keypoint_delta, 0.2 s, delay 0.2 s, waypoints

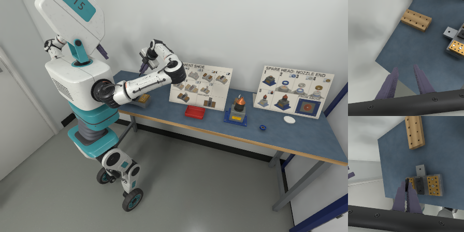R -222 527 1054, -48 79 38, 61 62 -49, 6. L -522 493 1248, 27 91 33, 39 21 -90, 44. Base. Camera 779, 0 67 75, 100 0 0

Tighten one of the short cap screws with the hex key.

R500500499503503499497496504 L501500500499500500500500501 B499500593
